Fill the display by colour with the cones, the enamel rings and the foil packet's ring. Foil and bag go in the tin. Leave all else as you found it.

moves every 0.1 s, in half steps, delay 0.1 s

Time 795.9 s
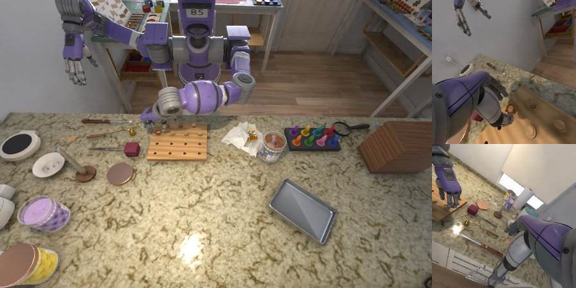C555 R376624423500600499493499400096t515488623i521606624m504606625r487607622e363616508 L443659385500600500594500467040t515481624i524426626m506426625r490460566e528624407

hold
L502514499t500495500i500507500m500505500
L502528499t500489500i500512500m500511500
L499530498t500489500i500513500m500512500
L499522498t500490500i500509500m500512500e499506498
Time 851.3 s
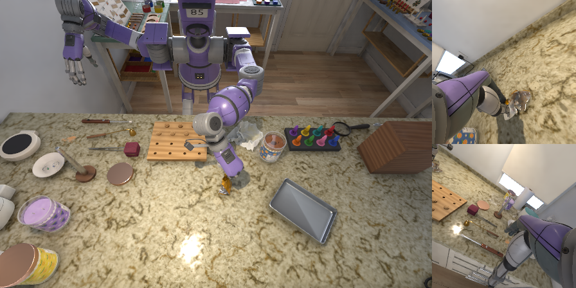C555 R376624423500600499493499400096t515488623i521606624m504606625r487607622e363615508 L517658330514598511438500578000t513461625i517449626m506455563r490457555e537616408

hold
hold
hold
hold
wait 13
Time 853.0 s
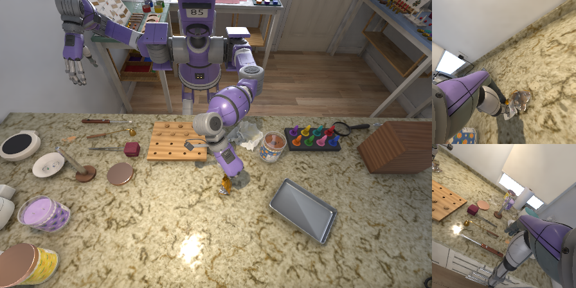C555 R376624423500600499493499400096t515488623i521606624m504606625r487607622e363615508 L517658330514598511438500578000t513461625i517449626m506455563r490457555e537616408

hold
hold
hold
hold
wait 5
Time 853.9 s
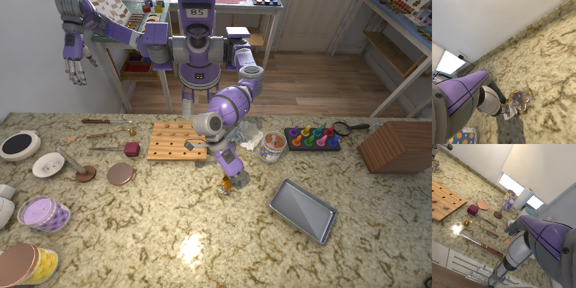C555 R376624423500600499493499400096t515488623i521606624m504606625r487607622e363615508 L517658330514598511438500578000t513461625i517449626m506455563r490457555e537616408

hold
hold
hold
hold
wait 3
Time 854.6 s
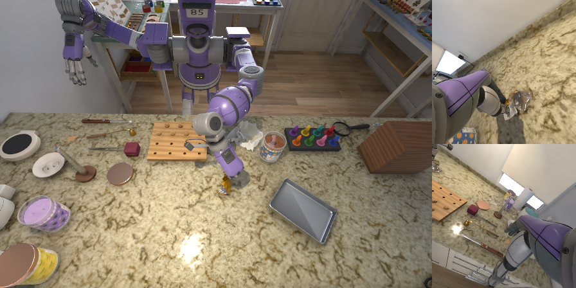C555 R376624423500600499493499400096t515488623i521606624m504606625r487607622e363615508 L517658330514598511438500578000t513461625i517449626m506455563r490457555e537616408

hold
hold
Ri499500500m500496500
Ri498500500m500476497r500484501
Ri496500500m501449480r500456492
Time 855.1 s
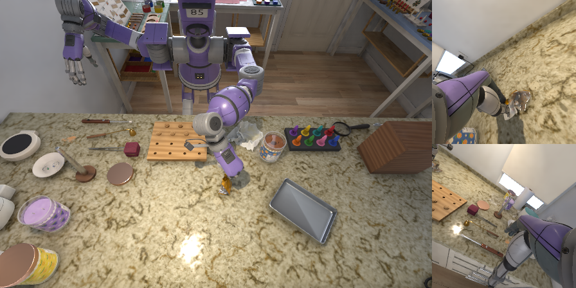C555 R376624423500600499493499400096t515488623i521606624m504604625r487606622e363615508 L517658330514598511438500578000t513461625i517449626m506455563r490457555e537616408

Ri495500500m502444456r502437465
Rm502464456r503451448
Rm501487472r502477456
Rm501497491
